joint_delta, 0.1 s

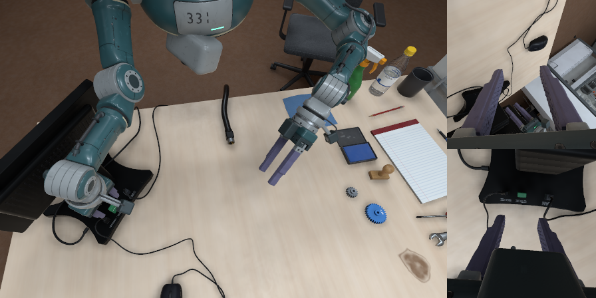R joints 57 -3 32 49 -38 -103 103, 415 -301 157, -13 -14 -98, -81 59 2, 45. L joints 47 53 -60 104 74 -42 -59, 429 105 223, 46 -60 -66, 83 5 55, 50. Torso joints 611. Camera 625 -62 753, -46 12 -88, 19 98 3

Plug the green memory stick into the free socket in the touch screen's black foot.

done
